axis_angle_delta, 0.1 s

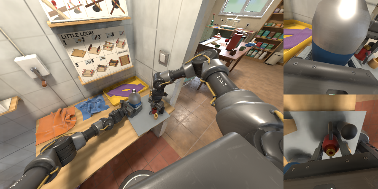R 507 -295 42, -1 0 -100, -92 -39 1, 47. L 616 -175 65, 46 -87 -17, -89 -46 0, 92. Base. Head -22 45. Camera 126 -30 666, 66 -26 -70, -37 -93 0

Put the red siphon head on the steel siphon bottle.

right position: 0.0 0.0 0.2; gripper: 3.6
left position: 0.0 0.0 -0.1; rotation: 0.70 0.71 0.10 0.1; gripper: 8.0
base: 0.0 0.0 0.0
head: -0.1 0.0
